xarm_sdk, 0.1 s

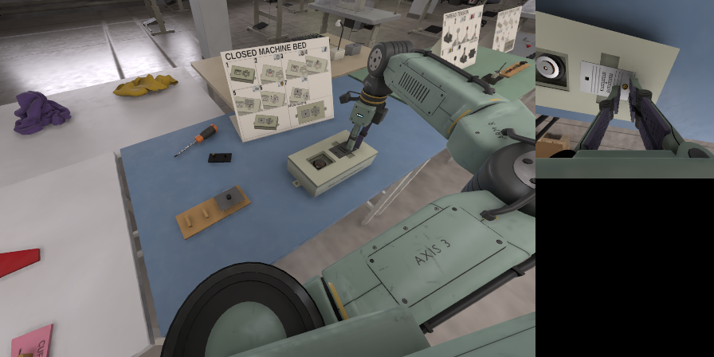R 639 -399 79, 0 0 -100, 52 -85 0, 14. Base. Head -13 51. Camera 230 -18 492, 62 -15 -77, -23 -97 0
arm.set_servo_cartesian([639.4, -398.9, 78.7, -179.9, 0.0, 31.3])
arm.set_gripper_position(98)
base.move(0.0, 0.0, 0.0)
head.move(-13.5, 50.7)

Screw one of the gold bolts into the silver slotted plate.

arm.set_servo_cartesian([641.8, -401.5, 77.7, -179.9, 0.0, 59.3])
arm.set_gripper_position(99)
base.move(0.2, 0.2, 0.0)
head.move(-13.4, 50.7)
